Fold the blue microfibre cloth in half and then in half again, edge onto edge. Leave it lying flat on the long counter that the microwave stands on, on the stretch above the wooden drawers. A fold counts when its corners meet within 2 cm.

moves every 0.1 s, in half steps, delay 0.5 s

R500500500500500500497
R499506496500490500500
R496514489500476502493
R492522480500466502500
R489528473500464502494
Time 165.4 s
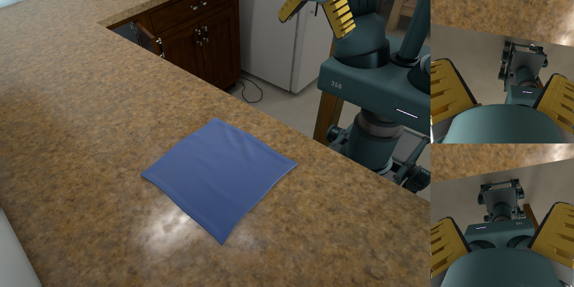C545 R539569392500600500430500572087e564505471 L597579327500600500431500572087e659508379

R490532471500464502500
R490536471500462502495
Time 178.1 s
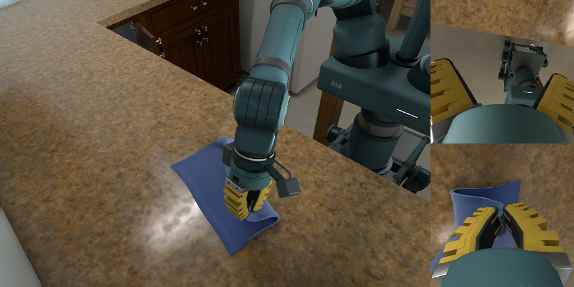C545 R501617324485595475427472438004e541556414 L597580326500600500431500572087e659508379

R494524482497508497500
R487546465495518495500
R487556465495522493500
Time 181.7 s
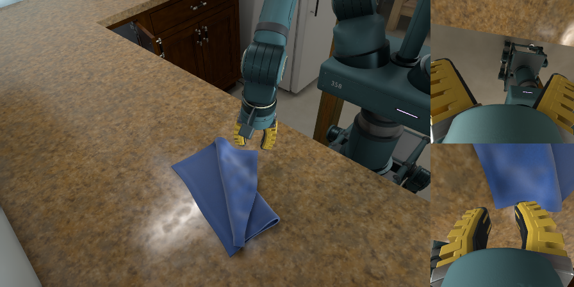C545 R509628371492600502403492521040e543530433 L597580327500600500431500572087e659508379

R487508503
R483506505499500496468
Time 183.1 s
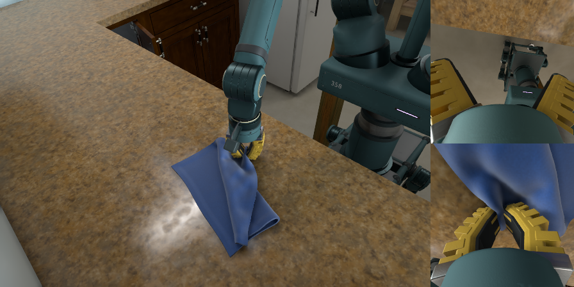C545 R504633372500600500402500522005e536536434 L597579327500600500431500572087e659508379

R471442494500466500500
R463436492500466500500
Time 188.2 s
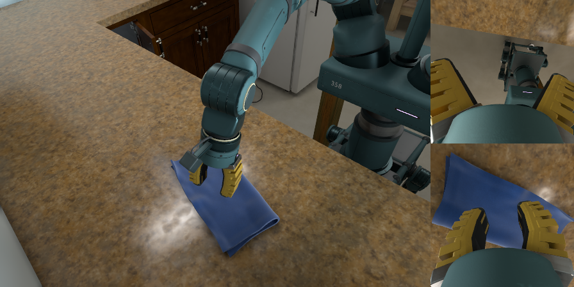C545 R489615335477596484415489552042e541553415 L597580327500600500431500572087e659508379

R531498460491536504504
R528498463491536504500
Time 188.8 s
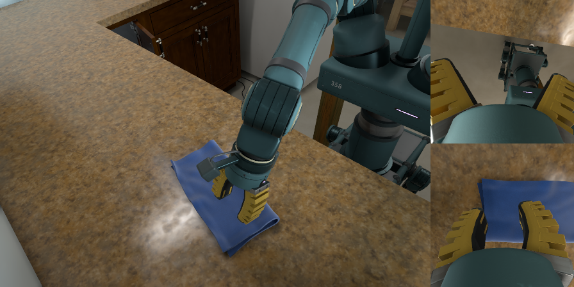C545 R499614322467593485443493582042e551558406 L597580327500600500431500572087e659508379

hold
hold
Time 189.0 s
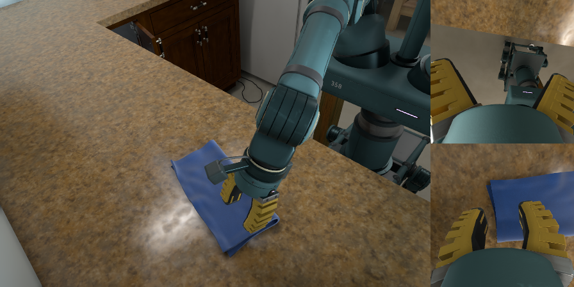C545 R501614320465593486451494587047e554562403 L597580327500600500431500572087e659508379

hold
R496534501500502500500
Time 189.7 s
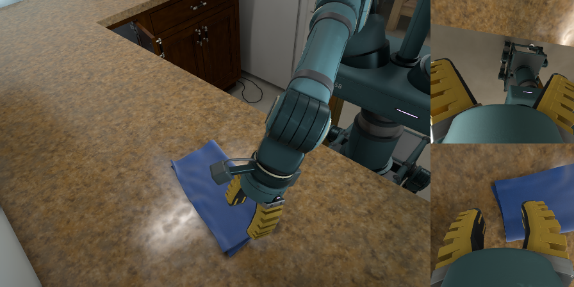C545 R501616319463592487455495589047e555565402 L597579327500600500431500572087e659508379

R497516503502500502500
R496506507503502503472
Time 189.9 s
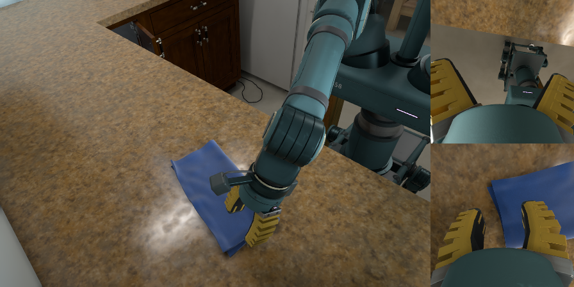C545 R500624319463592488456494590047e554569401 L597580326500600500431500572087e659508379

R494502511505504503500
R491504512507504506461
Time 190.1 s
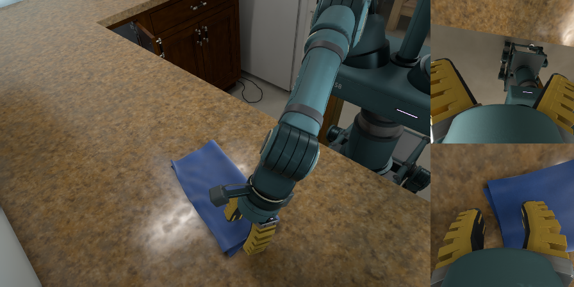C545 R500630319463592489457494590047e554572400 L597579327500600500431500572087e659508379

R491504514509504506500
R495504513509504504495
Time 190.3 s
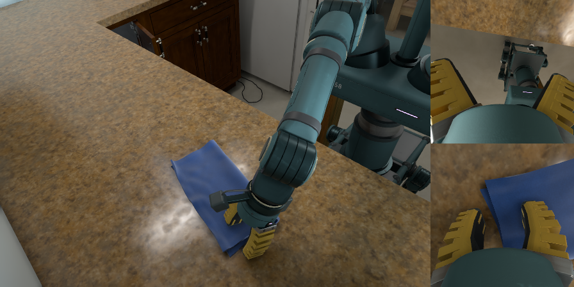C545 R499632320462592489457493590047e554573400 L597579327500600500431500572087e659508379

R493506515507500497495
R491506514504496491500
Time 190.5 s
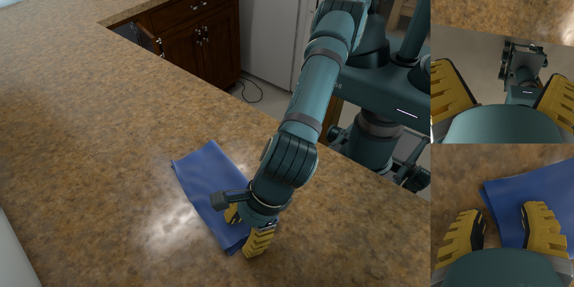C545 R499632321461592492459491591023e554573400 L597579327500600500431500572087e659508379

R491506512
hold
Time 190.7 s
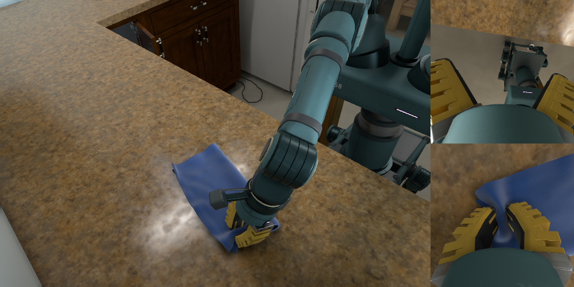C545 R498632322459591495460487591008e554574399 L597580327500600500431500572087e659508379

R500504502500500500500
R500504502500500500490
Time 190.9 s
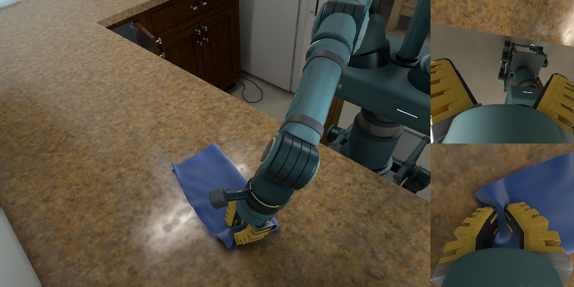C545 R498632323460591496460486591007e554574400 L597580326500600500431500572087e659508379

hold
hold
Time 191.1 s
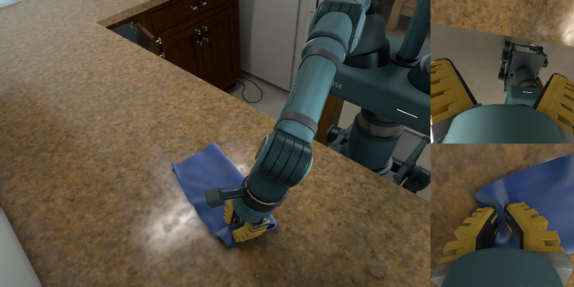C545 R497632324463593496458487590007e553574400 L597579327500600500431500572087e659508379

R494480509494498489500
R488456518487494477500
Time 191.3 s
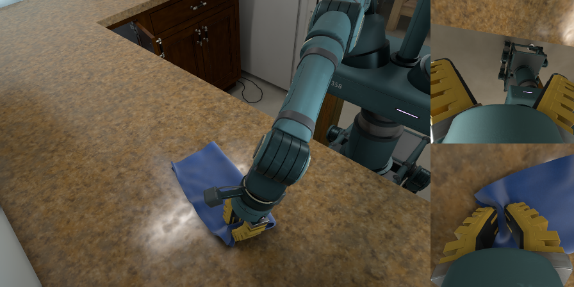C545 R497632324463593496458487590005e553573400 L597580327500600500431500572087e659508379

R479434532481494472500
R477430542481494472500
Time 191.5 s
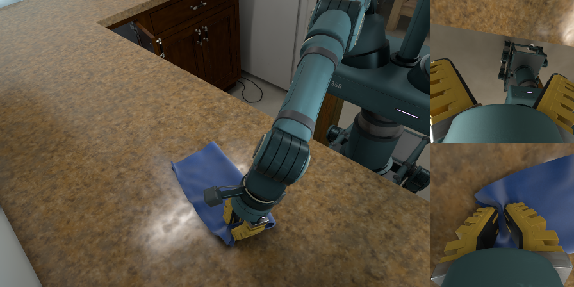C545 R497632324463593496458487590004e553573400 L597579327500600500431500572087e659508379

R471430551483492472500
R465436558483492472500
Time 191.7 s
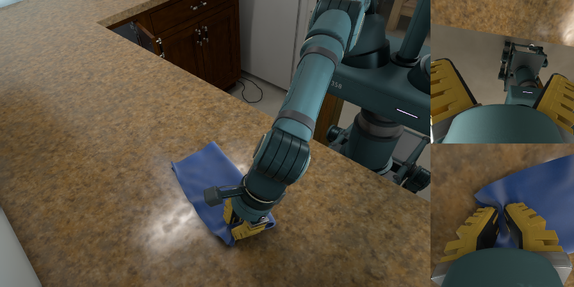C545 R497631324465594495458489590004e552571401 L597580326500600500431500572087e659508379

R462450564483494472500
R458462571481494472500
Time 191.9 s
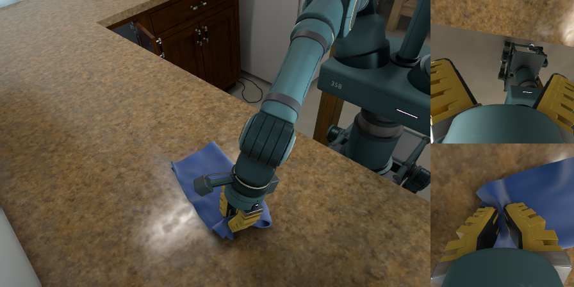C545 R494622329477596486455502589003e547563406 L597579327500600500431500572087e659508379

R458488573481492472500
R456512571481492472500
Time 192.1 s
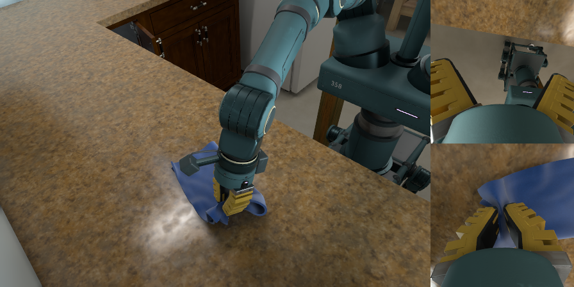C545 R492617333485597481453510588003e542555413 L597580326500600500431500572087e659508379

R466538556483494472500
R478548536485494474500
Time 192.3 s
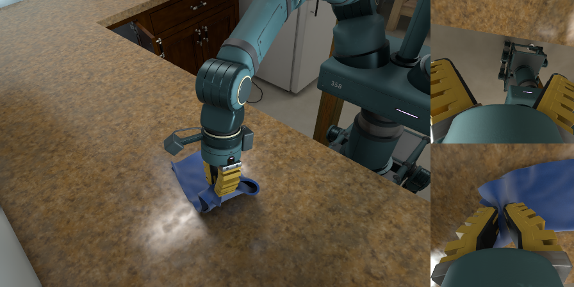C545 R488611339495597475453520586003e536550421 L597580327500600500431500572087e659508379

R490534518489496483500
R494512507495498493500
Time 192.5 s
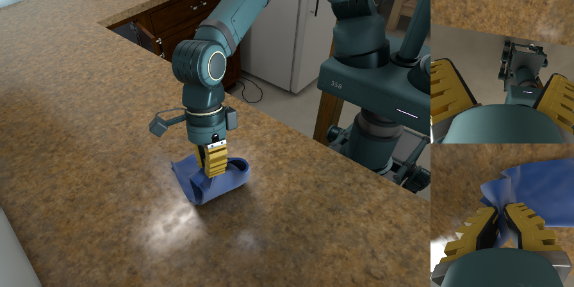C545 R483610349508594467453533582004e531547429 L597579327500600500431500572087e659508379

hold
hold
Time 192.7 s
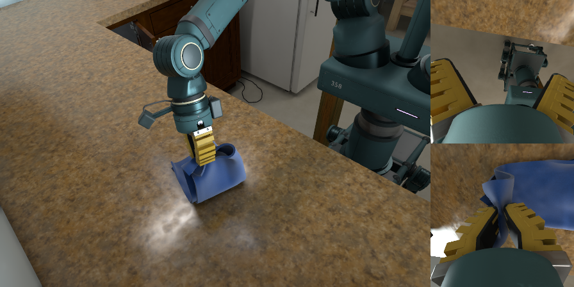C545 R480613353516591463454540579004e525549435 L597579327500600500431500572087e659508379

hold
hold
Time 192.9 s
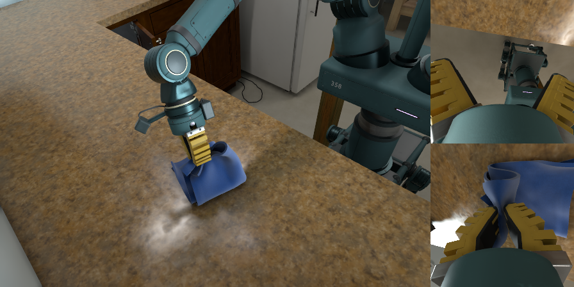C545 R478617356522589459456547577004e521553438 L597580327500600500431500572087e659508379

hold
R492520510
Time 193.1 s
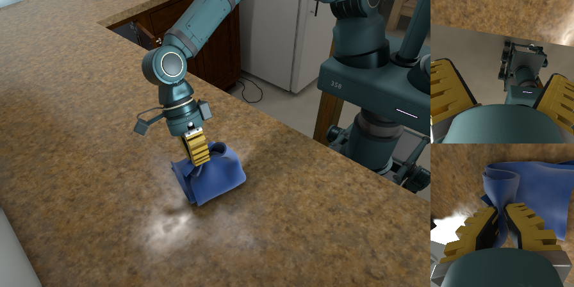C545 R478617356523588459456547576004e521553438 L597579327500600500431500572087e659508379

R481540521
R479548522
R485540515500500500526
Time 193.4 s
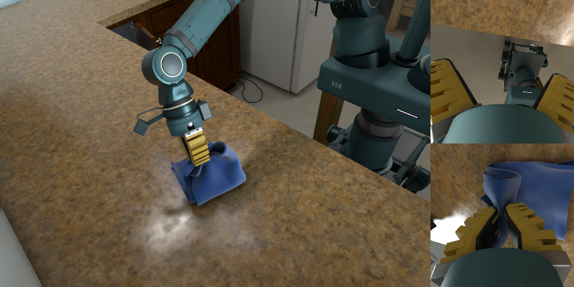C545 R478617356523588459456547577004e521553438 L597579327500600500431500572087e659508379

R494524507
hold
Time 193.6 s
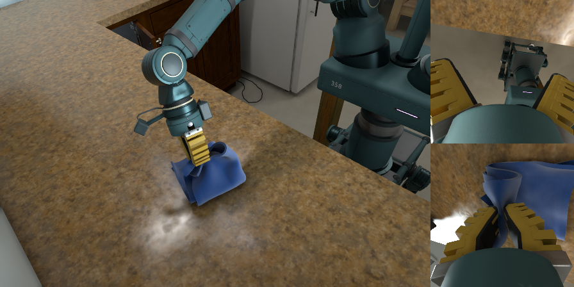C545 R478618357523588459456547577004e520554438 L597579327500600500431500572087e659508379

hold
hold
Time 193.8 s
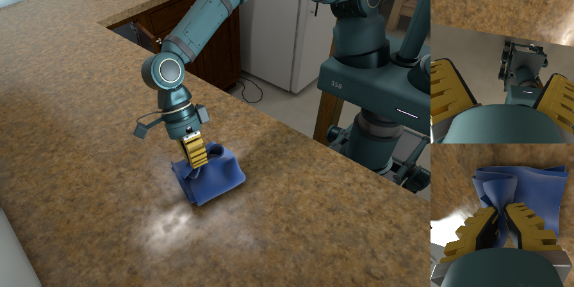C545 R475625360523588459456547577004e518556439 L597580327500600500431500572087e659508379

hold
hold
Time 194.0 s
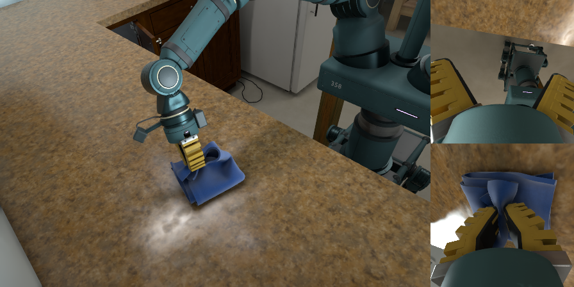C545 R475627360523588459456547577014e518558439 L597580327500600500431500572087e659508379

hold
hold
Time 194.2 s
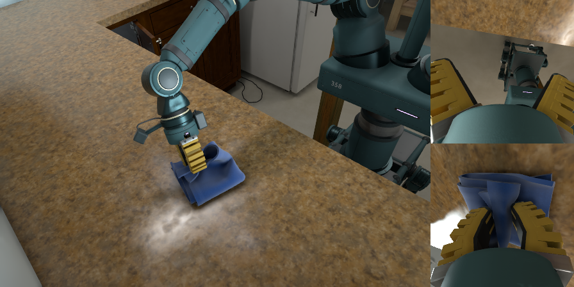C545 R475627360523588459456547577028e518558439 L597579327500600500431500572087e659508379

R497470514
R500440529502500500500
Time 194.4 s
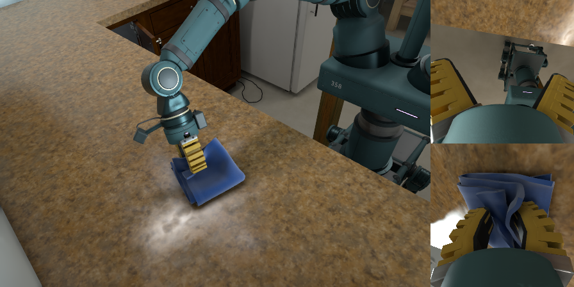C545 R474627360523588459456547577028e518558439 L597580327500600500431500572087e659508379

R519432535509500506500
R544448534520500510495
R562486523524500513500
R567526514526500514491
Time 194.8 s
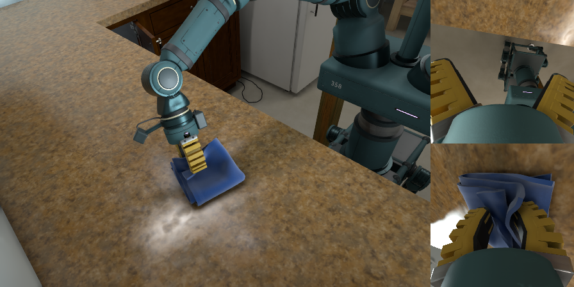C545 R474625361523588459456547577028e518556440 L597580326500600500431500572087e659508379

R550554506526500514500
R528564502524500513500
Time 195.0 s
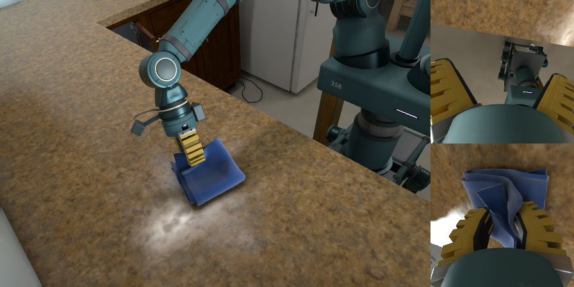C545 R476617365522590461455544578028e520549443 L597579327500600500431500572087e659508379

R512560501517500508500
R504546499
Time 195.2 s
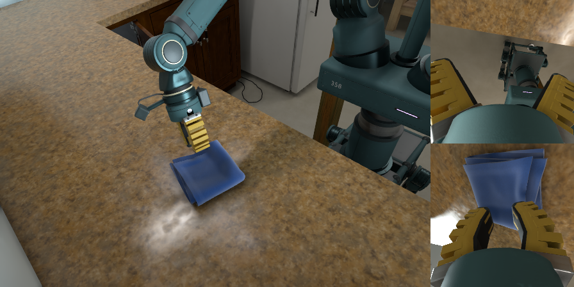C545 R482615368517594469453535581027e525541444 L597580327500600500431500572087e659508379

R500526500
hold
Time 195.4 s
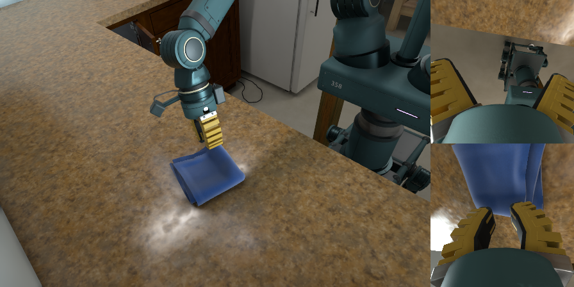C545 R487618368514596476452528583020e528539441 L597579327500600500431500572087e659508379

hold
hold
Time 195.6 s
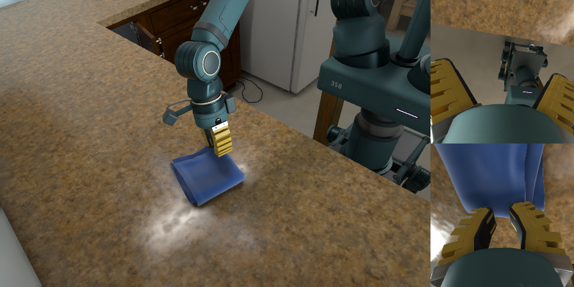C545 R489625369509598483451519585020e529540437 L597580327500600500431500572087e659508379

R502472502503500503500
R505440505505500503504
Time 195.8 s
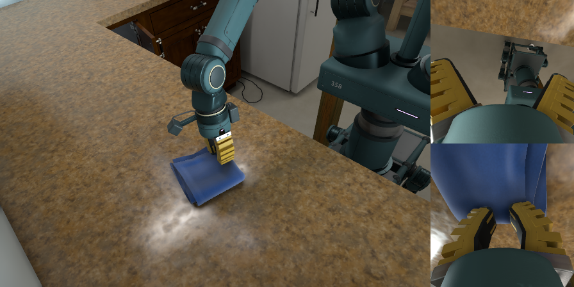C545 R489629368509598485451517586020e529542436 L597580327500600500431500572087e659508379

R512418511507500506500
R520416521507500506515
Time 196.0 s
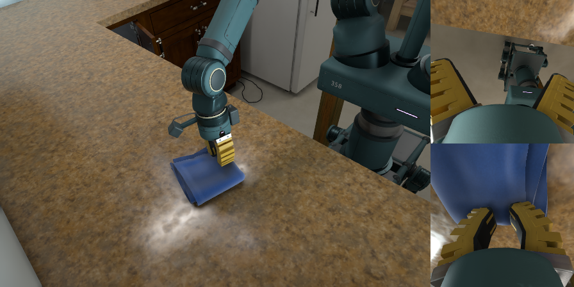C545 R489629369509598485451517586020e529542436 L597579327500600500431500572087e659508379

R526416530509500504500
R535422538509500504509
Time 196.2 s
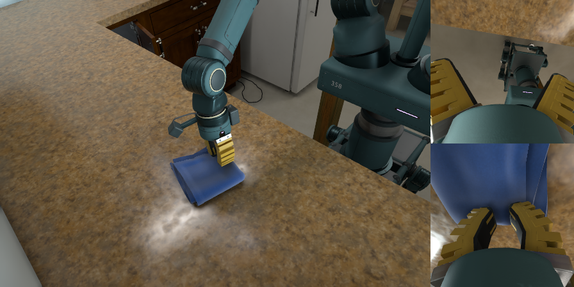C545 R489629369509599485451517586020e530541436 L597580327500600500431500572087e659508379

R541428546509498504500
R545436550509500504505
